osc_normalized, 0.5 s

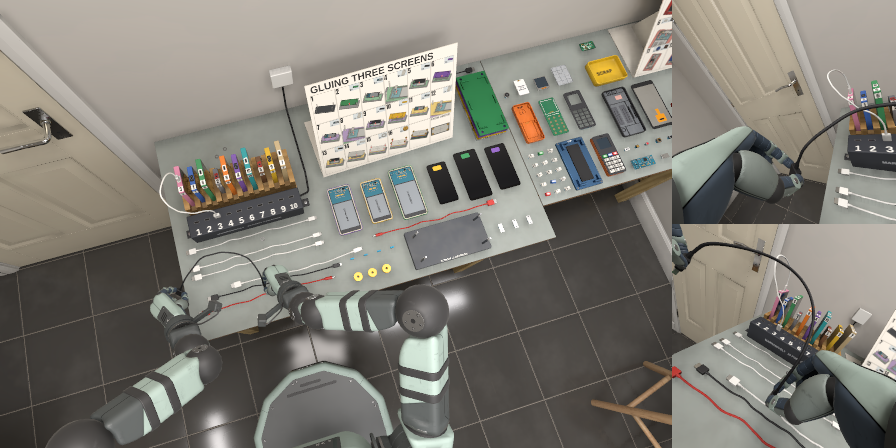R 499 11 126, 0 41 -91, 100 0 0, 1, tips 13 30 104, 13 49 106, 6 38 53, -8 36 47. L 525 202 211, 44 -12 -89, -64 -74 -22, 5, tips 13 -26 104, 13 -50 105, 5 -38 53, -8 -36 47. Base. Camera 317 -94 1253, 25 -9 -96, -28 -96 2

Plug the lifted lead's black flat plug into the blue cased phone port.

[0.113, -0.092, 0.081, -0.078, -0.008, -0.001, 1.00, 0.000, 0.000, 0.000, 0.000, 0.000, 0.000, 0.000, 0.000, 0.000, 0.000, 0.000, 0.000, 0.126, 0.005, -0.176, -0.190, -0.190, 0.325, 1.00, 0.000, 0.000, 0.000, 0.000, 0.000, 0.000, 0.000, 0.000, 0.000, 0.000, 0.000, 0.000, 0.000, 0.000, 0.000]
